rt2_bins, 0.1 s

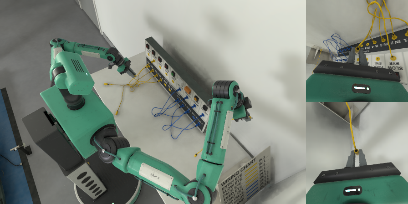R 555 -541 1387, 45 -45 -77, 71 71 0, 13. L 515 225 1017, 36 -53 -76, 82 57 0, 13. Base. Camera -26 -627 2127, 37 43 -82, 77 -64 0

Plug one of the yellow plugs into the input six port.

0 128 128 128 128 128 128 255 128 128 128 128 128 128 255 128 128 128
